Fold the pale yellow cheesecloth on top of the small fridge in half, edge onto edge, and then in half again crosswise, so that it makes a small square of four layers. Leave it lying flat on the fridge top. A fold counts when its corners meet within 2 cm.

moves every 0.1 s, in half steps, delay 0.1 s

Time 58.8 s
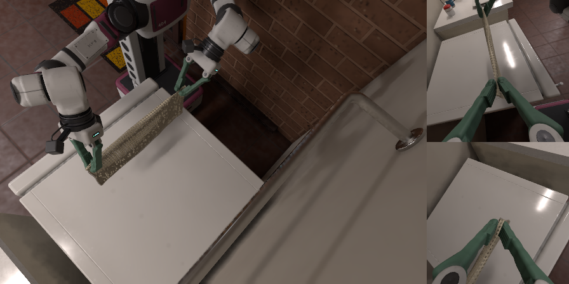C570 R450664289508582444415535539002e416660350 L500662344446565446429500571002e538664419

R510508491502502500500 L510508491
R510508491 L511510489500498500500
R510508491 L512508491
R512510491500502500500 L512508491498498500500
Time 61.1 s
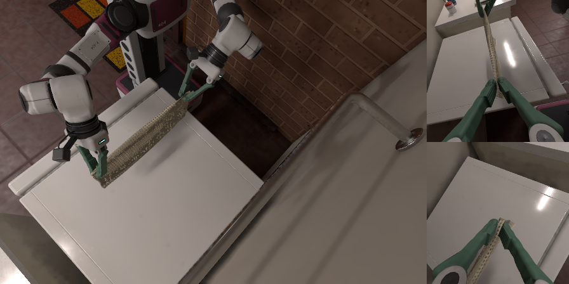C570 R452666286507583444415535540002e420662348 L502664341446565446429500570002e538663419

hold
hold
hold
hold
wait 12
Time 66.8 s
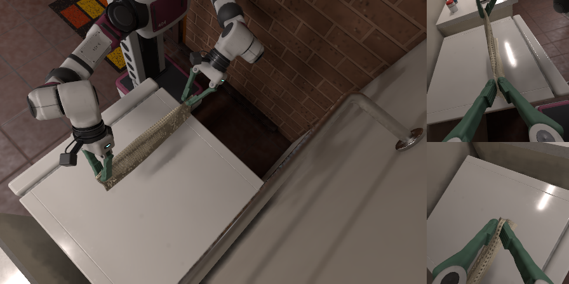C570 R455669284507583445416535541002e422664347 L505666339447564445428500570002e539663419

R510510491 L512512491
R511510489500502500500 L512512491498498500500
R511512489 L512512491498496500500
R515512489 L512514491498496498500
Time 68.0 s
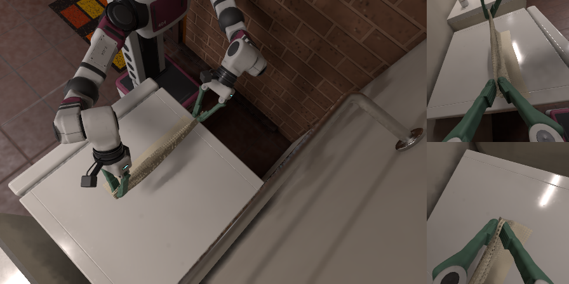C570 R464678276506584447418535545002e432668343 L513676331451561438424505564002e540668419

R517516487 L515520487496494498500
R517516487500502500500 L515518487496494500500
R517518485 L515516487496496500500
R517518485502502498500 L515516487496496500500
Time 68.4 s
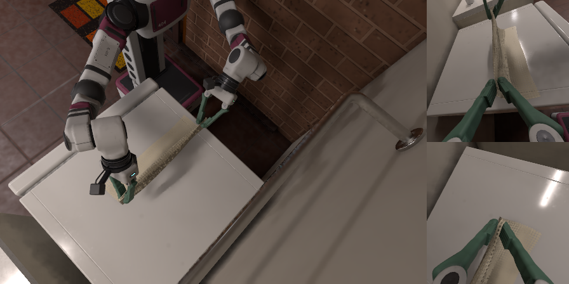C570 R468682272505585447419534547002e436670342 L517680327454560434421507561002e541670419

R517518487 L515518487496494500500
R515516489500502500500 L515518487494494498500
R515516489500504500500 L515516487494494498500
R515516489 L515514489496494500500
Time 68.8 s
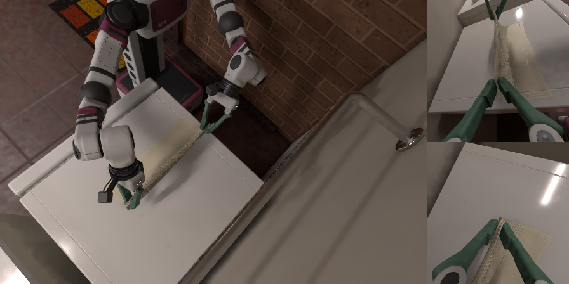C570 R471686269505585448420534549002e441670342 L520684324457558430419510558002e541672419

R515514489 L515516489496494500500
R513514487500502500500 L515518489496494500500
R515514487 L515518489496494500500
R515514489500502498500 L515516487494494498500
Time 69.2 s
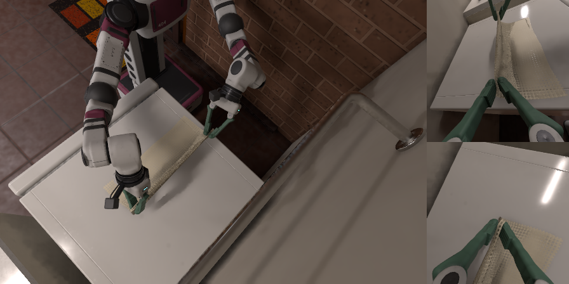C570 R474690266504586448420534550002e445670341 L523688322460556427417512554002e541674419

R513514489 L513516487494494498500
R510516491 L510514491496494500500
R510514491500502500500 L510514491496496500500
R510512491 L510512491496496500500
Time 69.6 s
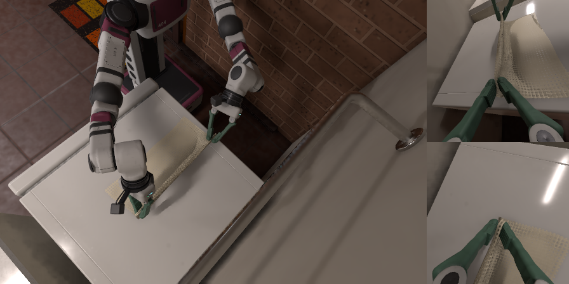C570 R477694264504586449421535551002e449670341 L526692319464553423415515550002e541676419

R510510493502502500500 L510510491496494500500
R508508490 L510512493496496500500
R508510490 L508512492496496500500
R510510493 L506508492496496500500
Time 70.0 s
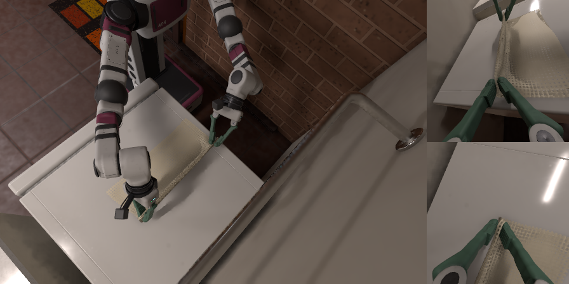C570 R479696262504586450422534552002e453666342 L528695317466551421413516547002e541677419

R508508494 L506508494498496498500
L504504496
hold
hold
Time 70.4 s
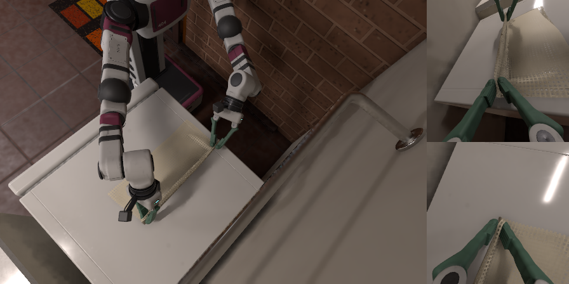C570 R480697261504586449422534552002e455665342 L529696316469550419412517545002e540676419

R500500500
hold
hold
hold
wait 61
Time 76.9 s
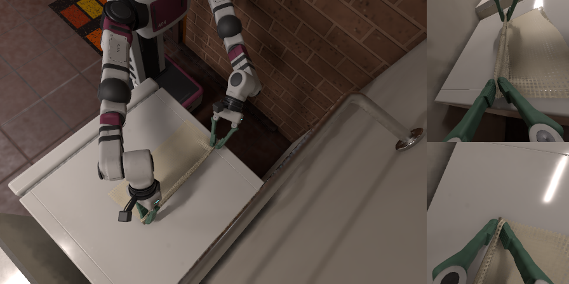C570 R480698261504586449422534552002e455665342 L529696316469550419412517545002e540676419

hold
hold
hold
hold
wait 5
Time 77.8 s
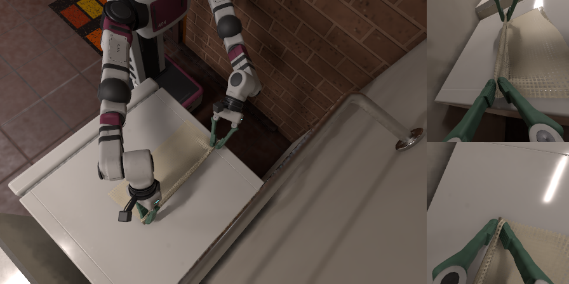C570 R480698261504586449422534552002e455665342 L529696316469550419412517545002e540676419

hold
hold
hold
hold
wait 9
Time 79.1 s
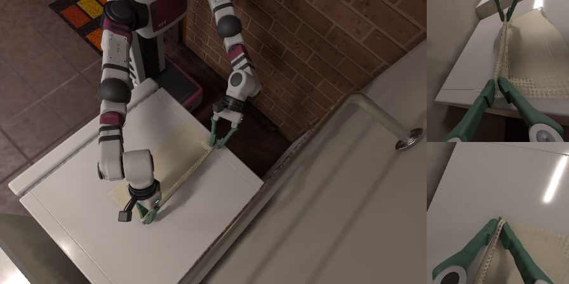C570 R480698261504586449422534552002e455665342 L529696316469550419412517545002e540676419

hold
hold
hold
hold
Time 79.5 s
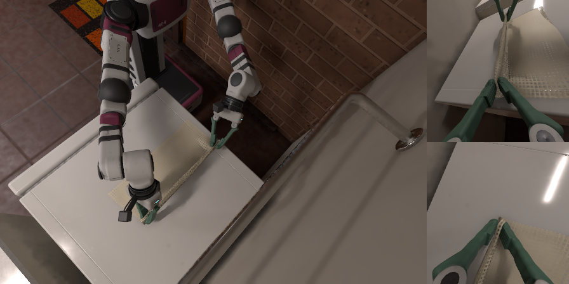C570 R480698261504586449422534552002e455665342 L529696316469550419412517545002e540676419

hold
hold
hold
hold
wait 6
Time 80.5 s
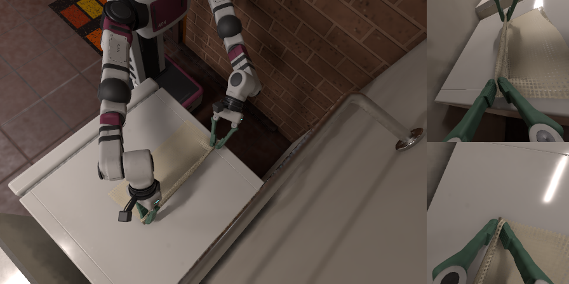C570 R480698261504586449422534552002e455665342 L529696316469550419412517545002e540676419

hold
hold
hold
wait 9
R500498500500502500515 L500500500500500500514
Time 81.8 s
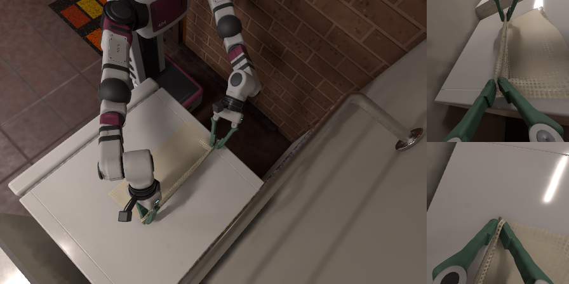C570 R480698261504586449422534552002e455665342 L529696316469550419412517545002e540676419

R500498500500502500514
R500500502
L500500502
hold
